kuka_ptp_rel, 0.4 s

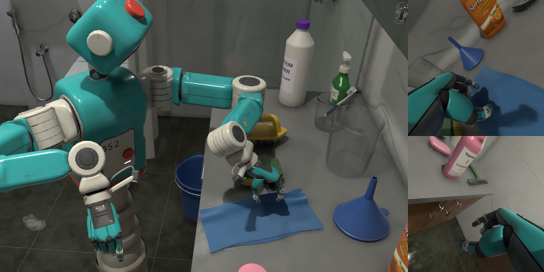R joints 122 58 -104 129 -113 85 -85, 354 -153 97, 7 8 -99, 93 -37 4, 15, tips 10 13 82, 9 48 83, 4 29 49, -7 26 43, -14 26 39. L joints 94 46 -85 111 48 -102 114, 408 169 54, 18 -5 -98, -61 -79 -7, 20, tips 10 -10 82, 10 -52 82, 4 -29 49, -7 -26 43, -14 -26 39. Torso joints 324. Camera 789 -336 654, -62 53 -58, 65 76 1

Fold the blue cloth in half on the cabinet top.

R: PTP_REL {A1 0.69, A2 6.17, A3 0.56, A4 -4.36, A5 2.97, A6 -2.26, A7 -11.95}
R: GRIP(15.1)
L: PTP_REL {A1 -0.90, A2 -5.41, A3 1.41, A4 -4.55, A5 3.30, A6 -5.21, A7 8.99}
